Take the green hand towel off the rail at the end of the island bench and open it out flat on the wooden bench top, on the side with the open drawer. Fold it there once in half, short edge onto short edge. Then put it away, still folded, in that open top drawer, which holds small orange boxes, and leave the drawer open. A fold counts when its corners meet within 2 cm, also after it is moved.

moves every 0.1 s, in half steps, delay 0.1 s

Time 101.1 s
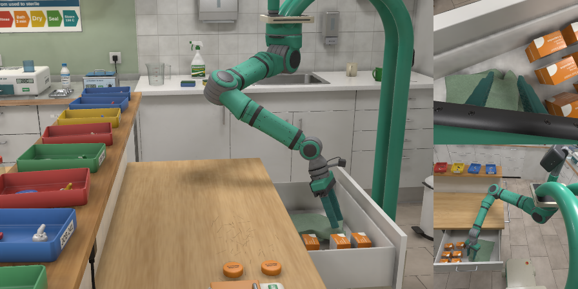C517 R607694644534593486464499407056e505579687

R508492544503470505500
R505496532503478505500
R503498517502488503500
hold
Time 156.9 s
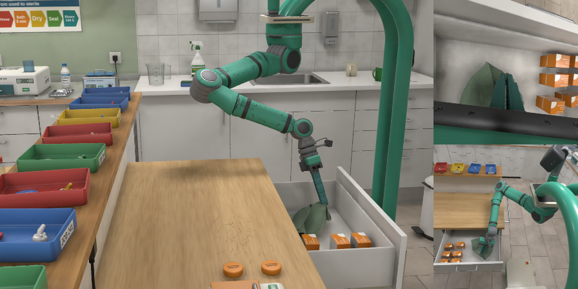C517 R598684665529590467500466406004e489580702

R493474504500492500500
R495480503500494500500
R496484500500496500500
hold
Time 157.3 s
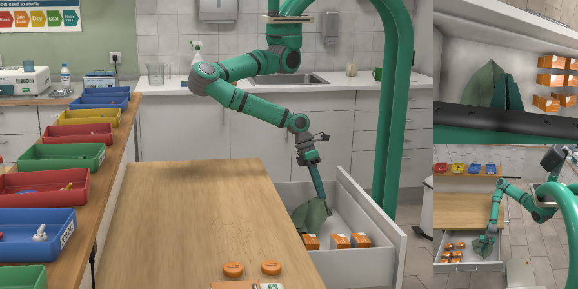C517 R597679665530590468503466406004e488575703

hold
R498500501
hold
hold
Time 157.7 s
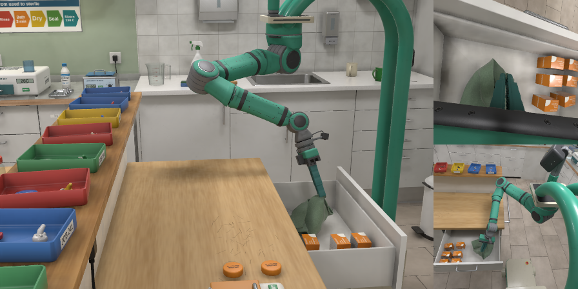C517 R596679666531590469504466406004e488574703

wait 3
R498506501
R494512501503498501500
R486520504506498501500e502490496
R481522507507498503500
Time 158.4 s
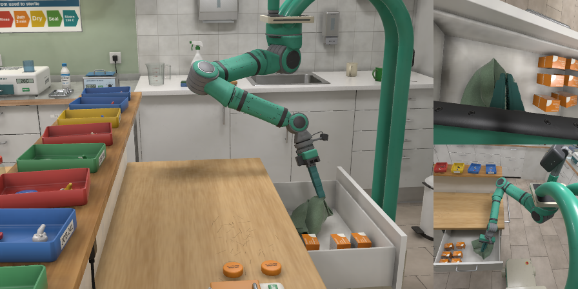C517 R596680666530590470504467406004e488574703

R472522512508500505500
R467520515507500507500
R464518518507498507500
R464518518508498509500
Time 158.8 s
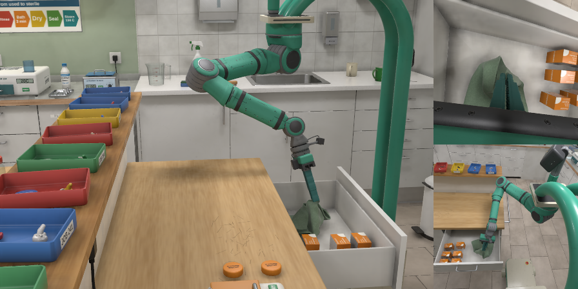C517 R590685668527593474506472404004e487572703

R470514512505498509500
R479510508504498507500e502486496
R490506506e502490496
R497502502e501494497
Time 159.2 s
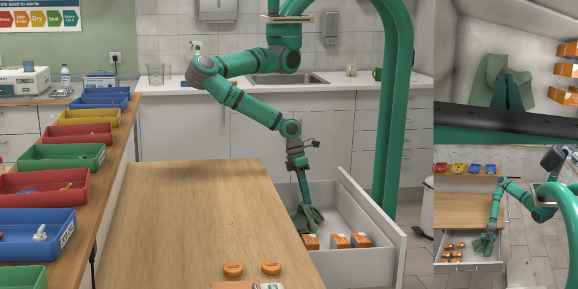C517 R584688671523595478508476403004e487569703

Re500498500
hold
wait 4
R495506503503500501500
R490512506505500504500
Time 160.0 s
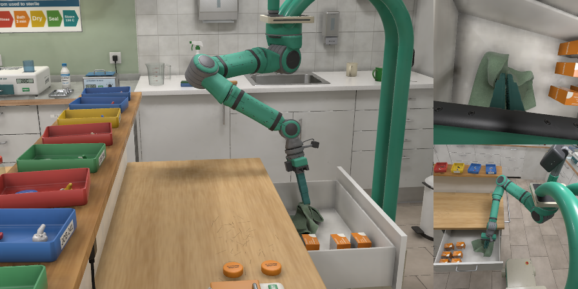C517 R584688671522595478508476403004e487569703

R485520509509500506500e512490485
R481524512511500507500e516486481
R479526511511498507500e516488481
R480528510511498507500e516494481
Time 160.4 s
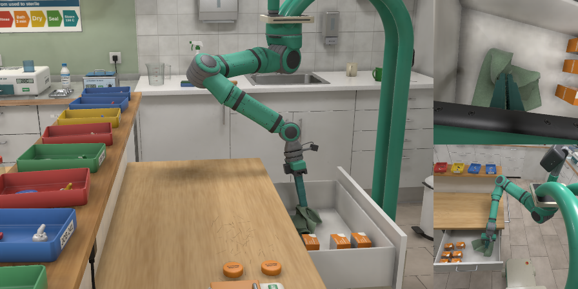C517 R580693673519597484509482402004e490568700

R483528510511498507500e517498482
R486526508510500505500e516502483
R490522506507500503500e509508492
R491516505505498504500e502514499
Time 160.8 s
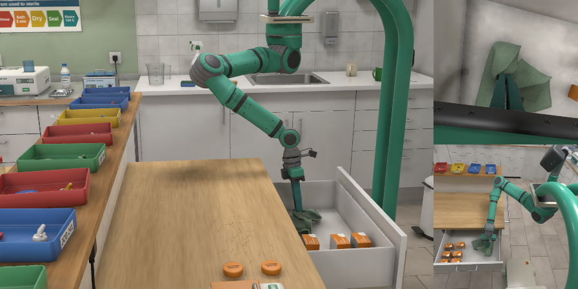C517 R577698674515599491510489401004e492568698

R495508503
hold
hold
hold
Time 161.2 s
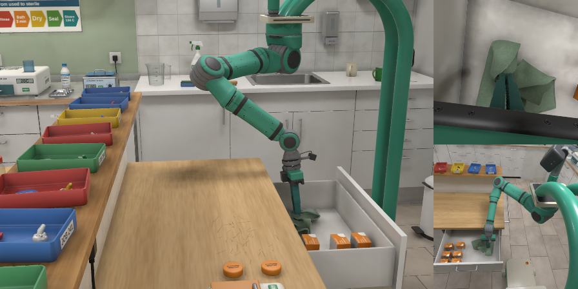C517 R576700675513599492511491401004e492570698

hold
R506504499501500497500
R515506493499500494500
R523510488496500490500
R531512486494498487500
R536510482494498487500
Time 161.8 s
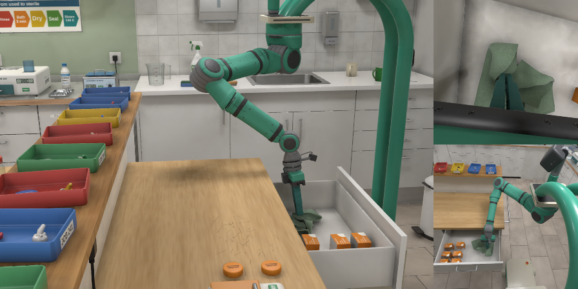C517 R580701673518598491511489401004e491574699

R539508483496498486500
R542508481497498488500
R541510482497498488500
R536508485496498490500
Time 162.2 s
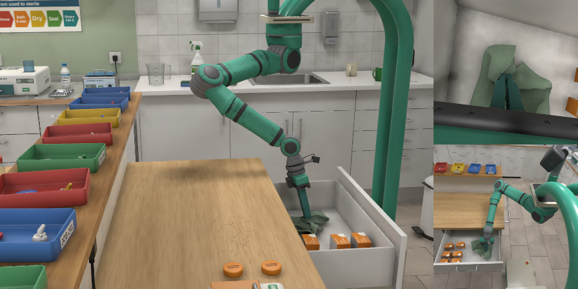C517 R588703669527596488511485402004e492580699

R526508489e509514495
R515506493500500496500e507508493
hold
R502506499
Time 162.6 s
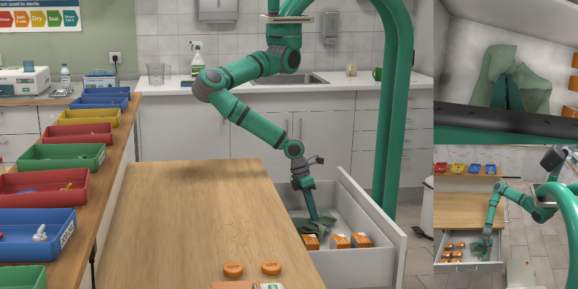C517 R592703668531594487510483402004e493581698

hold
hold
R495506503501500502500
R485506507501500506500
R471506511504500510500
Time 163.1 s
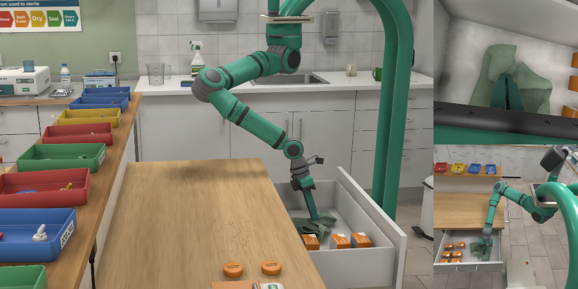C517 R592703668530594487510483402004e493581698

R460506515506502513500
R454508517508502514500
R450508519508502514500
R450508519508502514500
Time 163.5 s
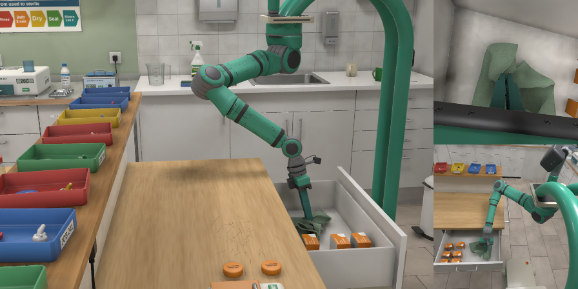C517 R584703670523597490511487401004e492576698

R450508519508502516500e498488501
R458506516508500514500e494500506
R468506513506500510500e492506510
R481506507
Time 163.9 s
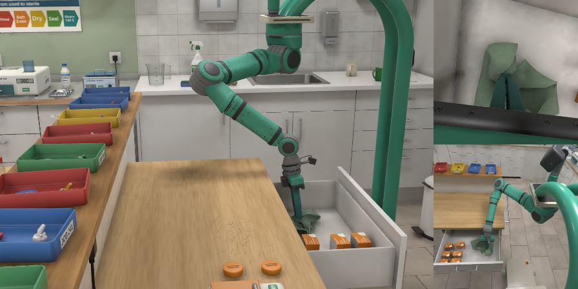C517 R576703673515599494511492401004e490575700

hold
R495506503
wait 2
R497500502
R500492500499500498500
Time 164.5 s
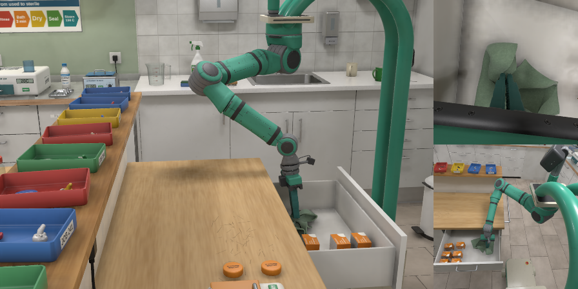C517 R575703673514599494511492401004e490575700

R506486499497500495500
R513484494495500491500
R526486489495500489500
R534492486493498485500
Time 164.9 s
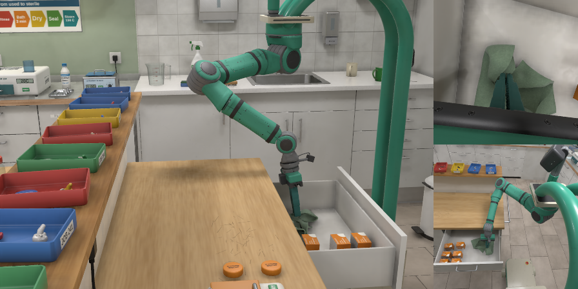C517 R577700673518598491511489401004e488575703

R537496484492498484500
R537498484492498484500
R532498487494498487500
R521498489496498490500
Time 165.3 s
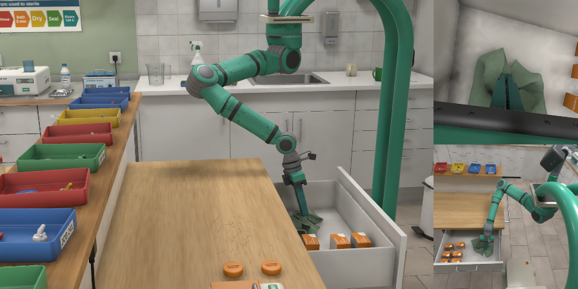C517 R585700669529595487511484402004e487580705

hold
hold
hold
hold
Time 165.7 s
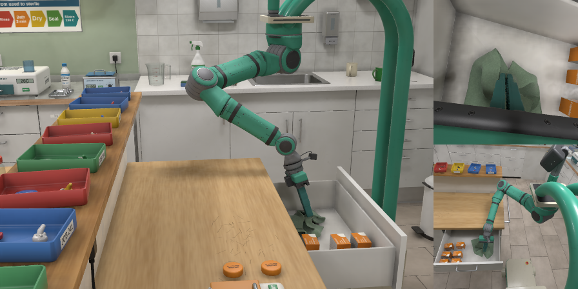C517 R586699669532594487511482402004e486581705

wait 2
R507502500
R514504501499500498500
R522506501
R526508500499502498500
R529510501501502497500e513520490
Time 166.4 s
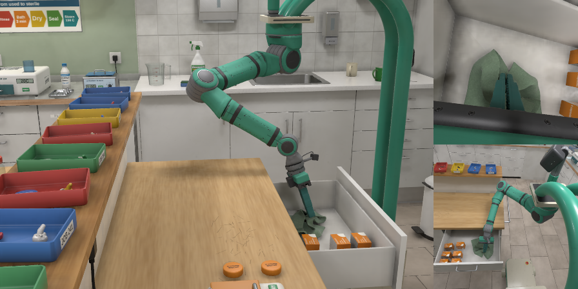C517 R590700669532594486510482402004e488585704

R529510501
R528510499501502497500
R528510499502502499500
R528510499504502500500
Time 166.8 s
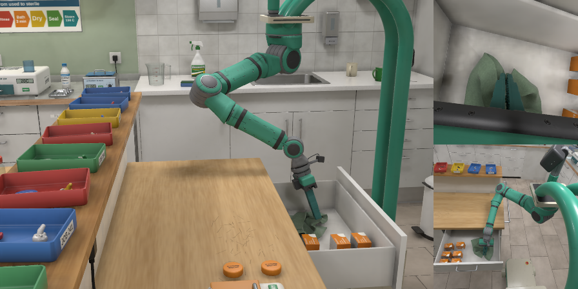C517 R596703669534593487509483402004e491589702

R528508499
R523506500
R517506501502502499500
hold
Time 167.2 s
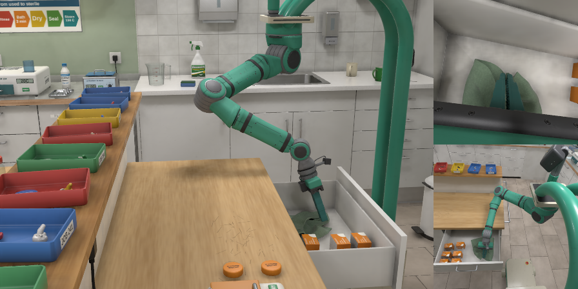C517 R601704669534593488508485401004e495592699

R502500499500500500500
hold
hold
R500500500500500500524
hold
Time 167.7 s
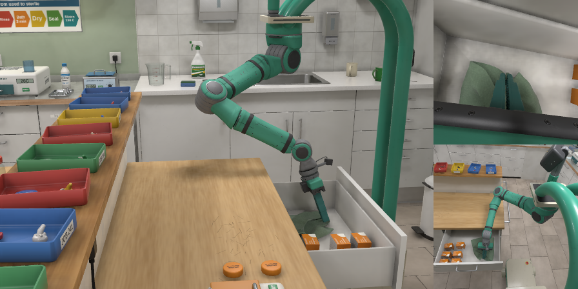C517 R602705669534593489508485401004e495592699

hold
hold
R500498500500500500503
R500496500503500501500
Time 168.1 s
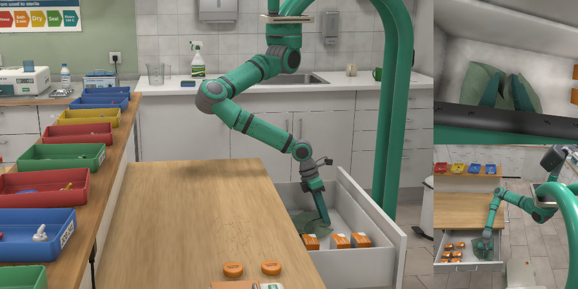C517 R602705669534593489508485401031e495592699

R499492498506500501500
R500482496508500502500
R499474494509500504503
R501472490510502505500e522456468
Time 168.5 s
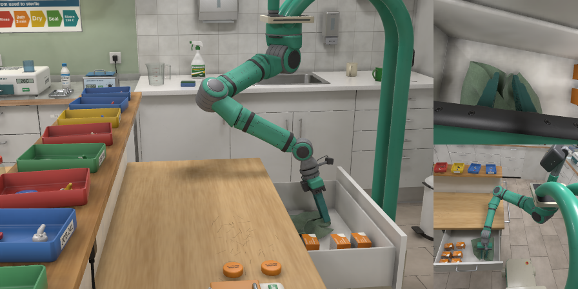C517 R602702668533594493508490401034e497587695

R502474485511500507500e528458466
R503482475510500508500e531468467
R503490467509500506500e532480471
R504496469507500503500e526488477
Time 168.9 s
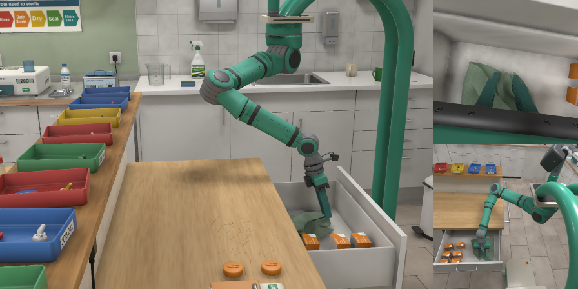C517 R602697664528596499508497400034e503580688

R503496475504500502500
R502498487
hold
hold
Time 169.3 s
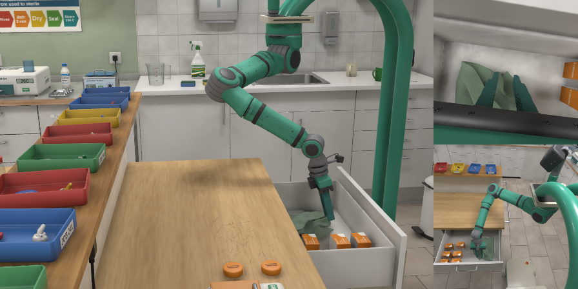C517 R603697660526597502508500400034e506579686

R500500500
R500500500500500500494
R501504497501494502500
R500510496501484502487
R500516493499476503500
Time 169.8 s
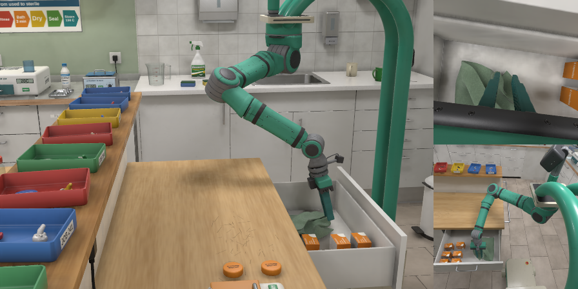C517 R603698659525597503511500401016e507579686

R500520493499470503492
R502522492499468503500
R499524491499470503500
R499524494499478503500
